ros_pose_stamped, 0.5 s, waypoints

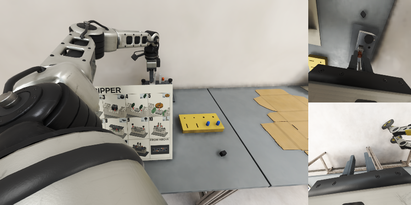R 460 -421 232, 0 0 -100, -88 48 0, 28. L 454 556 145, 0 0 -100, 58 81 0, 13. Base. Head 52 41. Camera 92 66 503, 46 59 -66, 79 -61 0
right_pose: {position: {x: 0.4598, y: -0.4212, z: 0.2323}, orientation: {x: 0.510, y: -0.860, z: -0.001, w: 0.000}}
right_gripper: {position: 0.0282}
left_pose: {position: {x: 0.4536, y: 0.5562, z: 0.1453}, orientation: {x: -0.304, y: -0.953, z: 0.001, w: 0.002}}
left_gripper: {position: 0.0129}
base: {forward: 0.0000, left: 0.0000, turn_left: 0.000}
head: {pan: 0.910, tilt: 0.722}

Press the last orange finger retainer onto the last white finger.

right_pose: {position: {x: 0.4598, y: -0.4212, z: 0.2324}, orientation: {x: 0.510, y: -0.860, z: -0.001, w: 0.000}}
left_pose: {position: {x: 0.4529, y: 0.5566, z: 0.1251}, orientation: {x: -0.304, y: -0.953, z: 0.000, w: 0.000}}
left_gripper: {position: 0.0000}
head: {pan: 0.908, tilt: 0.722}
